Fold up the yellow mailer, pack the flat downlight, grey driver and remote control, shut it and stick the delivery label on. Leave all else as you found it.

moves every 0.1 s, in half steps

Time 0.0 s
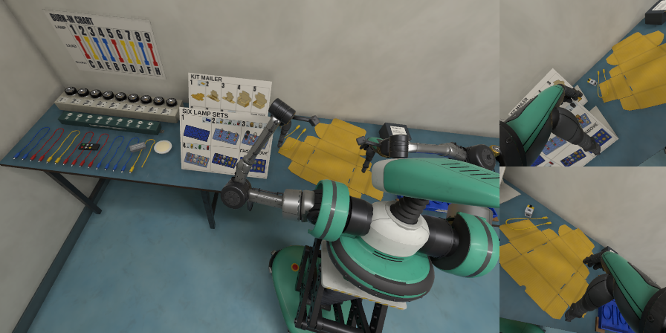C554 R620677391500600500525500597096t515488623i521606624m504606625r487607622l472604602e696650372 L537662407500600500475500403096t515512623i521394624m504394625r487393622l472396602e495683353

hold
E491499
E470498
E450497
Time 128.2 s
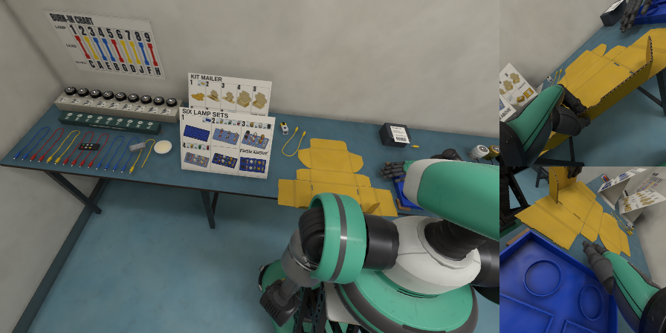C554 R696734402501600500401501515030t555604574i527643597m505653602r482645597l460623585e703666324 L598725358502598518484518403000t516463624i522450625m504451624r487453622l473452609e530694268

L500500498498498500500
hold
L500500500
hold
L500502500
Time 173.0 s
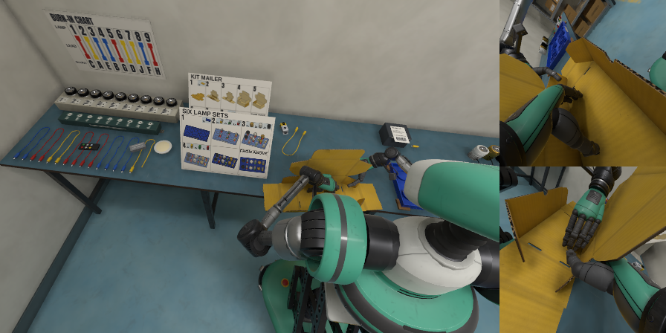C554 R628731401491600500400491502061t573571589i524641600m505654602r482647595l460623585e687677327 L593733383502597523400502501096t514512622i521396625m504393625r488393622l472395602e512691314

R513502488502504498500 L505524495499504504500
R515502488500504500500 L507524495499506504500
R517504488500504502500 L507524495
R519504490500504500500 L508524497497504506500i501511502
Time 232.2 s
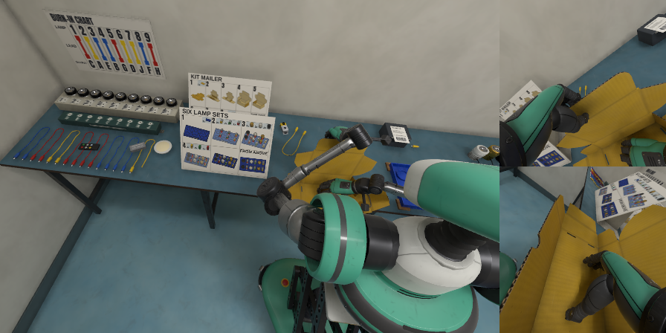C554 R603733376500600506407498537096t515489622i521606624m504606625r487607621l472605602e698670325 L594675402500600506494506400000t517454622i524443625m504440623r488441621l472415610e528677348

Li495520491r500504498l500501500
Ll500502500
hold
hold
Lt502476487l500502500
hold
hold
Ll500502500
hold
hold
Li495521490l500502500
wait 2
Lm501503499l501502500
hold
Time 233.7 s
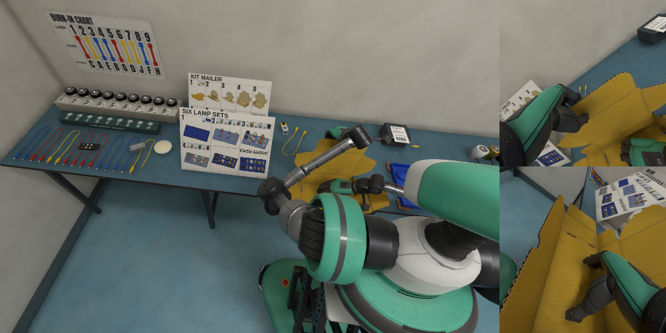C554 R603733376500600506407498537096t515489622i521606624m504606625r487607621l472605602e698670325 L594675402500600506494506400000t517454622i525443625m505441623r488441621l472423609e528677348

hold
hold
Lt502477488i495522490l500502500
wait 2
Li499520491l500502500
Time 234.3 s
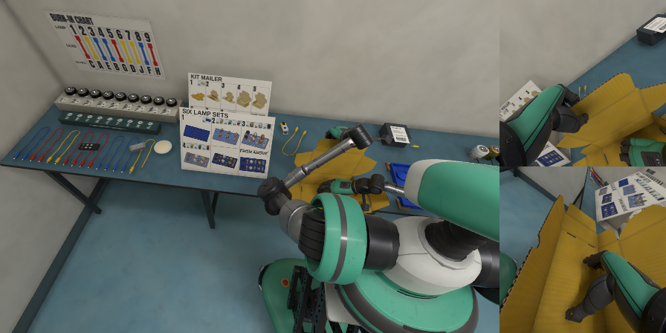C554 R603733376500600506407498537096t515490622i521606624m504606625r487607621l472605602e698670325 L595675402500600505494505400000t515454622i520443625m505441623r488441621l473425609e528677349

Rt502502500
hold
Lt504477488i498521490l500502500
hold
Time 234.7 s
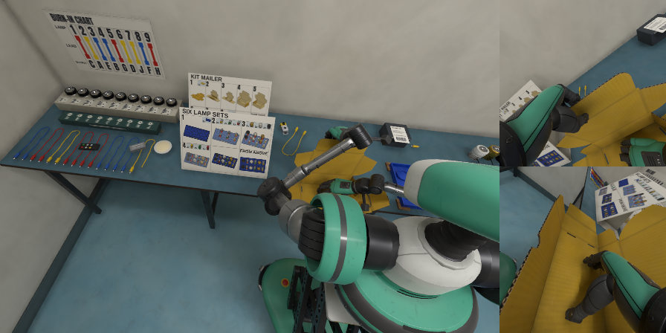C554 R603733376500600506407498537096t516490622i521606624m504606625r487607621l472605602e698670325 L595675402500600505494506400000t516454622i522443625m505441623r488441621l472427609e528677349

hold
Rt502502501 Li503519492l500502500
hold
hold
Ll500502500
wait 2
R502512500 L497504504t506478488i503520491l500502500
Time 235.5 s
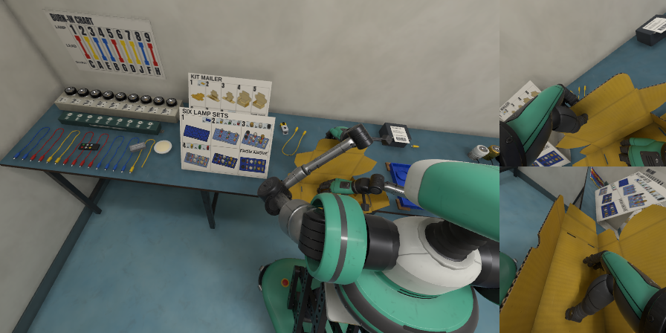C554 R603733376500600506407498537096t516490622i521606624m504606625r487607621l472605602e698670325 L595675402500600505493505400000t514454622i517443625m505441623r488441621l472431609e528677349

R502512504 L497504508 B498500500
R503512510 L498504512 B495500500
R504512514 L498504514t505478489m499503498l501502500 B493500500
R504512516 L498504518 B491500500
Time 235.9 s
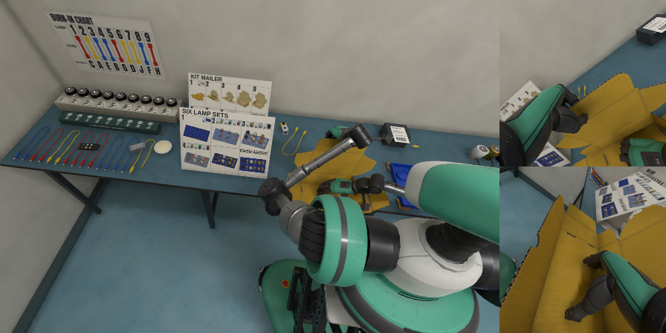C554 R603733376500600506407498536096t517490622i521606624m505606625r487607621l472605602e697670324 L595675402500600505493505400000t514454622i517443625m505441623r488441621l472433609e528677347

R505512522 L499504524 B489500500
R505512526t501502500m499498501 L499504526m500503499l500502500 B487500500
R505512528 L500504528 B486500500
R506512530 L500504532 B485500500
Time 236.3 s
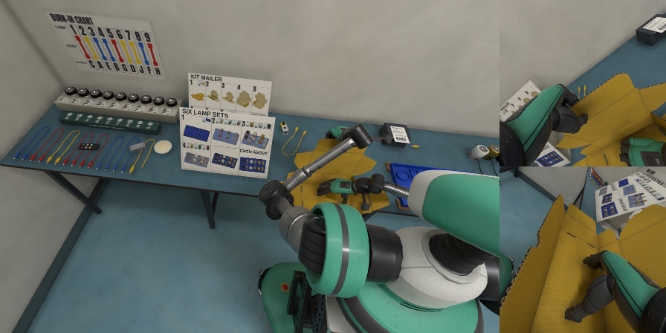C554 R603733376500600506407498536096t517490622i521606624m505607625r487607621l472605602e695669321 L595675402500600505493505400000t514455622i517443625m504441623r488441621l473436609e529675344

R506512531 L500504534l500502500 B484500500
R506512533m498497501 L500504534 B484500500
R506512531 L500504532 B484500500
R506512531 L500504534t505479490i502521491l500502500 B484500500
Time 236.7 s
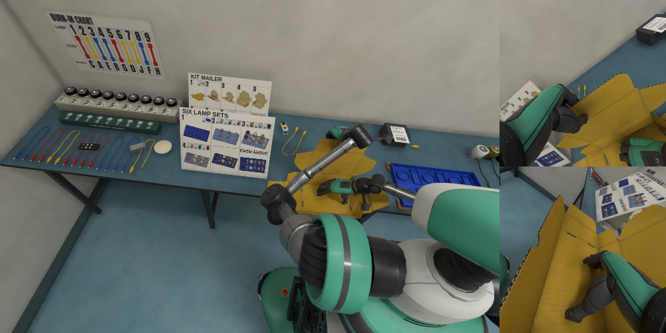C554 R603733376500600506407498536096t516490622i521606624m504607625r487607621l472605602e692669317 L595675402500600505493505400000t514455622i517443625m504441623r488441621l473438609e530674339

R506512530 L500504532 B485500500
R505512528t501502500 L502504528 B487500500
R505512526 L507506525t501478489i495518491l500502500 B488500500
R507512521 L507506523 B490500500
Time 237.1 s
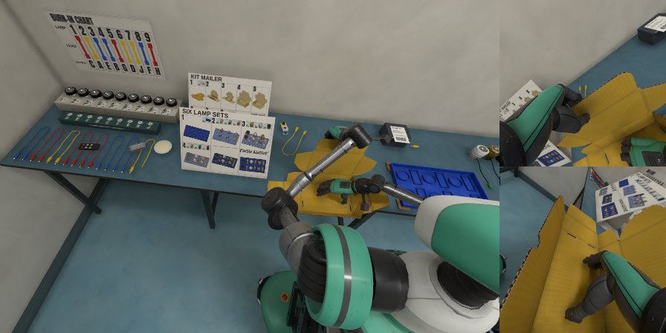C554 R603733376500600506407498536096t516490622i521606624m503606625r487607621l472605602e689668313 L594675402500600505494505400000t518455623i525444625m504442623r488442620l472440609e531672335

R506512515t500502501 L506506517 B492500500
R503512512m500498501 L504506514i498519490l501502499 B494500500
R503512508 L501504510
hold
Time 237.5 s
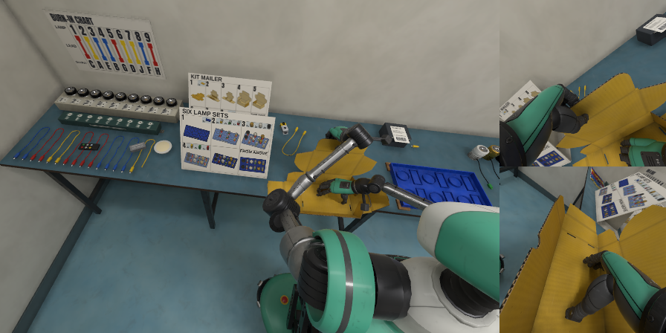C554 R603733376500600506407498536096t516491622i521606624m503606626r487607621l472605602e687668312 L595675402500600505493505400000t515455622i518443624m504442623r488442620l472441609e532671333

L497506504
hold
R504514500 Lt505479490i503520491m501503498l500501500
hold
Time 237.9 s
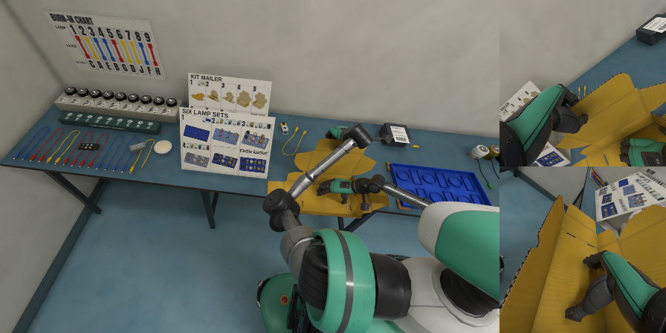C554 R603733376500600506407498536096t517491622i521606624m504606626r487607621l472605602e687668312 L595675402500600505493505400000t515455622i518443624m504442622r488442620l472441609e532671333

Rm499499500
hold
Rt499501500 L500506502
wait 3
Lt502479490i498519491r500502499
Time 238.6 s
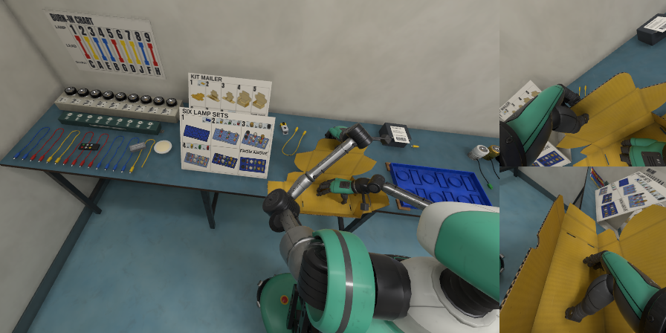C554 R603733376500600506407498537096t516491622i521606624m504606625r487607621l472605602e687668312 L594675403500600505493505400000t516455623i521443625m505442622r488442620l473441609e532671333

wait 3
Rm499500501
hold
hold
R506474497496506499500
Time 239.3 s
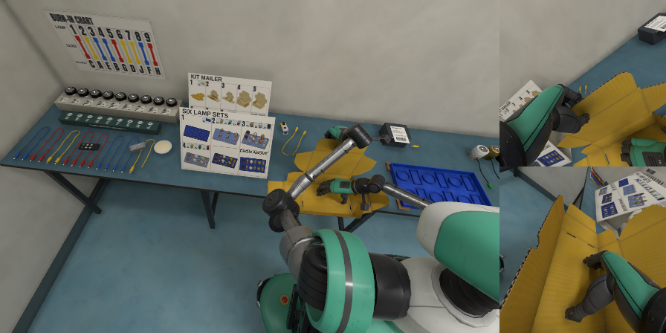C554 R603733376500600506407498537096t516491622i521606624m504606625r487607621l472605602e687668312 L594675403500600505494505400000t518456623i526444624m505442622r488442620l473441609e532671333

R511446495494510499500t498501500 Lt500479490l501502500
R509424495494512501500t499498501
R511424491492514501500t500497501m501500499 L504504498
R518428486494518501500t500497500
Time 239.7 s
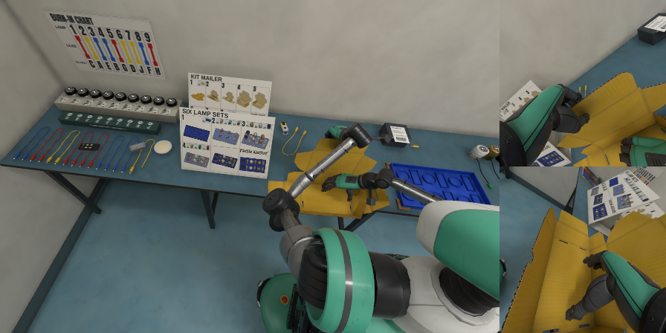C554 R605720374500600501410500545096t515489623i521606624m503606626r487607621l472605602e692664311 L594675403500600505494505400000t518456623i526444624m505442622r488442620l474441609e532671334

R530436482498522502500
R542448479500526504500
R549454476503530506500 Lt499479490i494520491l500502499
R553456473505530505500
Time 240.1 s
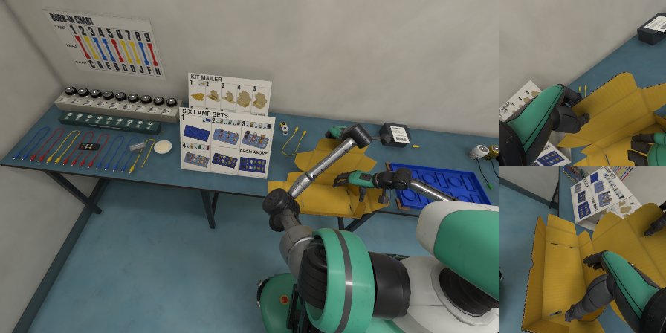C554 R613708370498600502421497561096t515488623i521606624m504606625r487607621l472605602e702660305 L594675403500600505494505400000t517456623i523444625m505442622r488442620l473441609e532671334

R553458471505530505500
R555466473505530505500e550474447
R561478474505530505500
R570490477505528505500 Lt504479490i503520491l501501500
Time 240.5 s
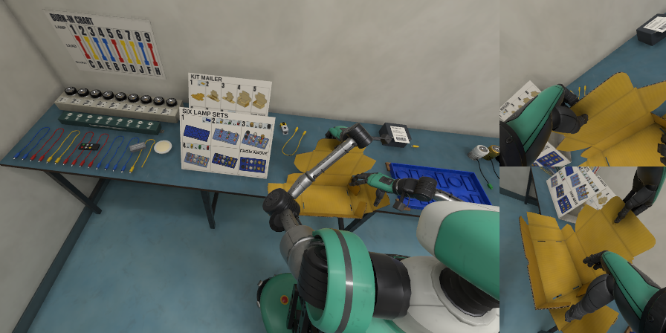C554 R624701365495600507434491575096t515488623i521606624m504606625r487607621l472605602e713655293 L595675403500600505493505400000t514455622i517443625m505442622r488442620l473442609e532671333

R576500478504526503500
R578504480504524503500 L500504500
R578504480506524503500
R576504480506526503500 Lt505479490r500501500l499501500
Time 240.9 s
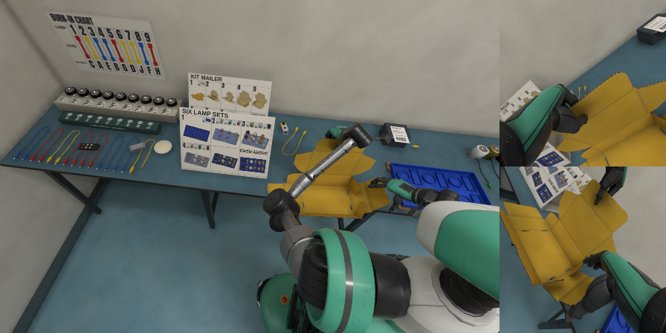C554 R642701360493599513452485587096t515488623i521606624m504606625r487607621l472605602e721648277 L595675403500600505493505400000t513455622i516443625m505442622r488442620l473442609e532671333

R574506479506526503500 L498504498
R570512481506526503500
R563520484506528503500
R547536486508528503500 Lt506479490i504521490r500502500
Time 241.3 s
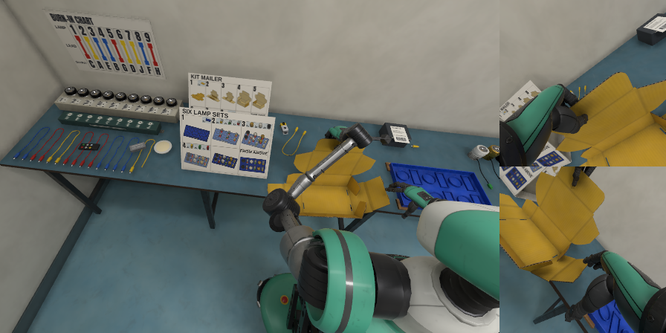C554 R657703356493598520471479593096t515488623i521606624m504606625r487607621l472605602e725640265 L595675403500600505493505400000t513455622i516443625m505442622r487442620l472442609e532671333

R529550490508528501500
R503562496508524501500 L500506500
R486564498506520501500
R486542500 L500504500
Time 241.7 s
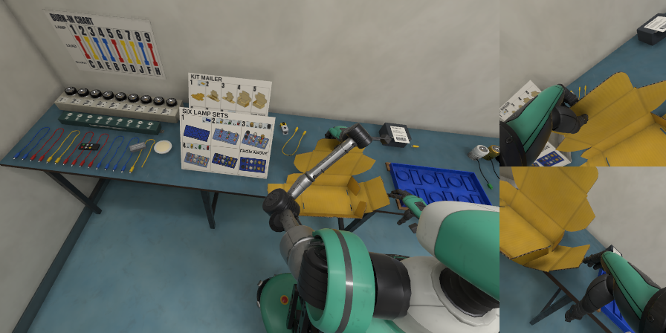C554 R659713355496597526486474596096t515488623i521606624m504606625r487607621l472605602e724646265 L594675403500600505493505400000t514455623i517444625m505442622r487443621l472442609e532671333

R494516501 Li503521490r500503499l498501500
hold
hold
Ll500499500
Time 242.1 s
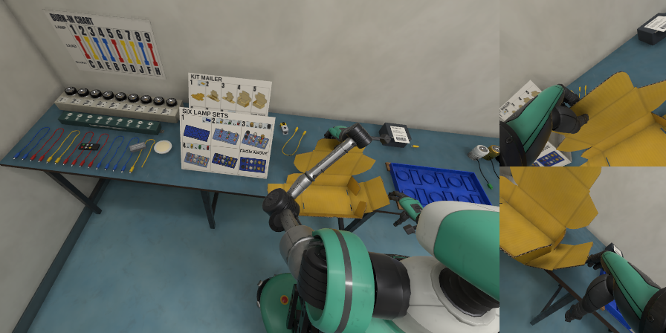C554 R658717355496596526489473596096t515488623i521606624m504606625r487607621l472605602e723648265 L594675403500600505494505400000t515455623i520444625m505442622r487443621l471442609e532671333

hold
R502498500
Lt504479490i500520490l502501500
hold
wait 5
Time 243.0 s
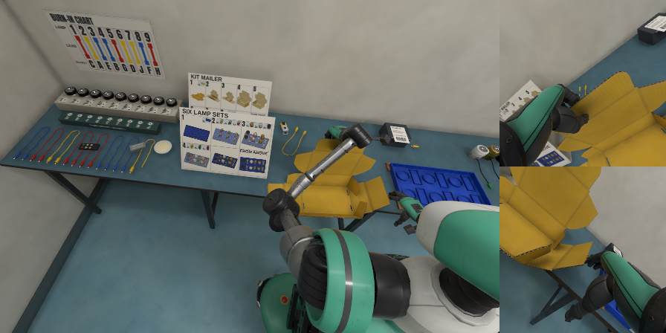C554 R658717355496596526489473596096t515488623i521606624m504606625r487607621l472605602e723648265 L594675403500600505494505400000t515456623i521444625m505442622r487443621l472442609e532671333

Ll499501499
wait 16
L502506498
hold
hold
hold
R500500500
R494496501502500500500
R476488503504498500500 Lm500502500l500501500
R462482505504496500500
